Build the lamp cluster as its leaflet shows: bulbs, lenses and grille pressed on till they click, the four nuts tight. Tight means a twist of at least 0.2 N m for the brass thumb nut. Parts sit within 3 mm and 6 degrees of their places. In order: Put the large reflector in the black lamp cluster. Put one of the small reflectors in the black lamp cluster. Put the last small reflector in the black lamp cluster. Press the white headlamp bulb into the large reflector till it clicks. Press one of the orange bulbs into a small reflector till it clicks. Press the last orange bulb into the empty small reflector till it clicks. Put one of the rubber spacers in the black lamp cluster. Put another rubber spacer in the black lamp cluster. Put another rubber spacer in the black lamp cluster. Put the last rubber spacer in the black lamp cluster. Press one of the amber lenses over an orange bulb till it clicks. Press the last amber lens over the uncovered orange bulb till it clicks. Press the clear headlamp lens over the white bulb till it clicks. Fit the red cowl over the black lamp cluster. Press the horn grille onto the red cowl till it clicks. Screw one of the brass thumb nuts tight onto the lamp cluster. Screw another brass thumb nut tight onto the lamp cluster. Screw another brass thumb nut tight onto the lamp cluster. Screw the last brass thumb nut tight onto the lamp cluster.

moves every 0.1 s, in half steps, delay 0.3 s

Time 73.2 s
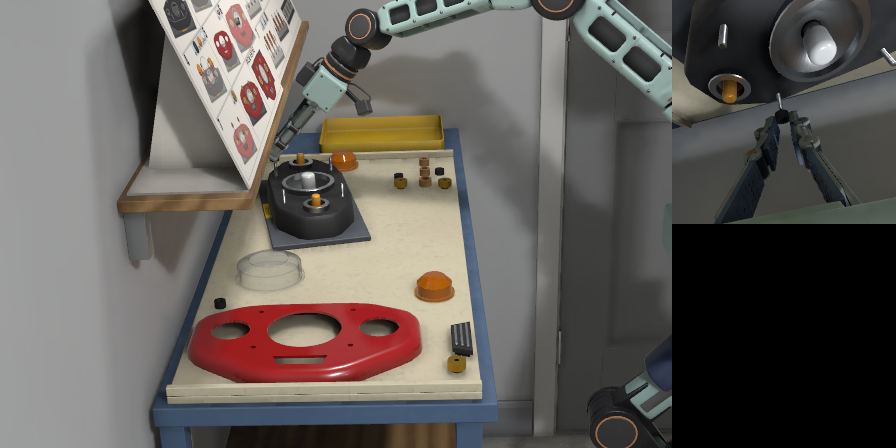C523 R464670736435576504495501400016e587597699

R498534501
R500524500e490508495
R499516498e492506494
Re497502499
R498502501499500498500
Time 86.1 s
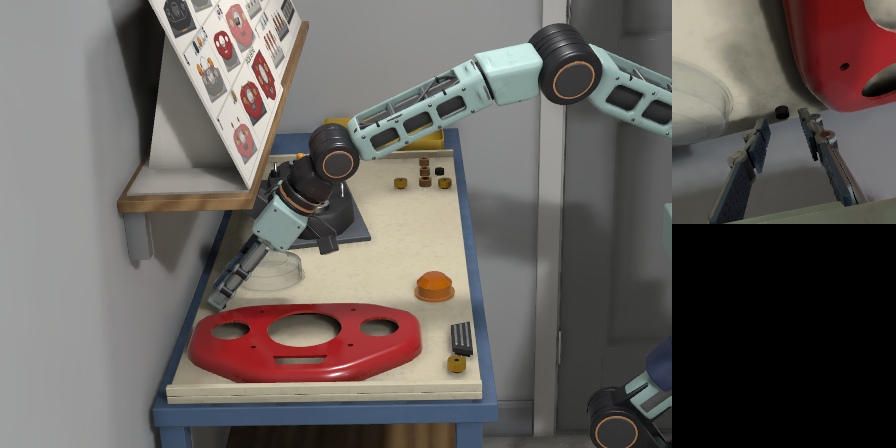C523 R448689630435576504494500400041e577611638

R500500500500500500466
hold
hold
hold
hold
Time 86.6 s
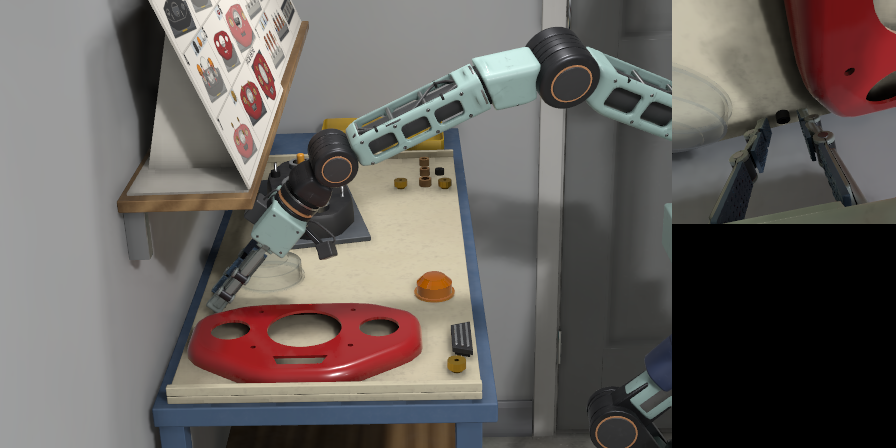C523 R448690631435576504494500400034e576612638

hold
R500498500
R504490499
R508482499
R506484500
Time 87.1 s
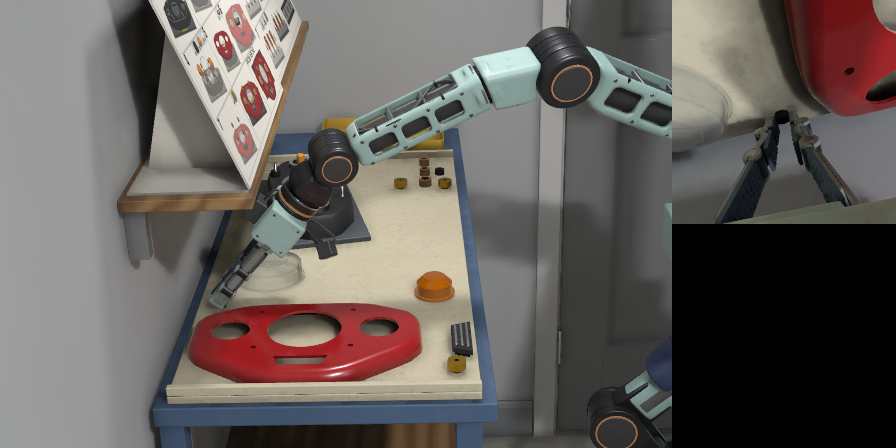C523 R448690631435576504494500400016e576612638

hold
hold
hold
R512476504
R526452514
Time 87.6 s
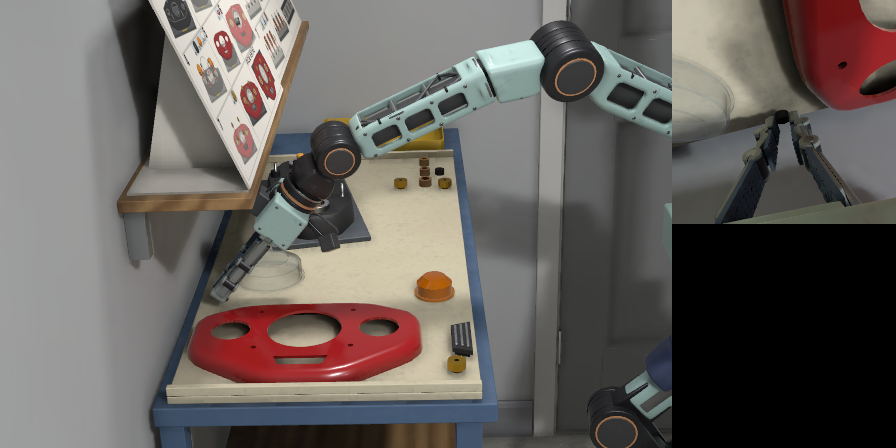C523 R449687630435576504494500400016e577610638

R537444540499502498500
R540458567499504498500
R531480589500506500500
R524494602500506500500
R519502605
